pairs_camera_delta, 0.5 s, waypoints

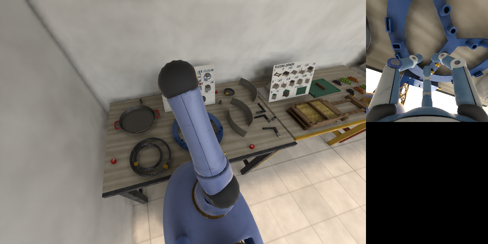R 62 62 838, 0 59 81, 97 -20 15, 23, tips 0 -19 146, 17 10 146, -17 10 146. Base. Camera 808, 0 -59 -81

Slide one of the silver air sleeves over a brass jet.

position x=+0 y=+0 z=+1 rotation rx=-0.1 ry=+0.0 rz=+0.0 grip=+1 thumb thumb_x=+0 thumb_y=+0 thumb_z=+0 index index_x=+0 index_y=+0 index_z=+0 middle middle_x=+0 middle_y=+0 middle_z=+0 | base forward=+76 left=+17 turn_left=+0.0
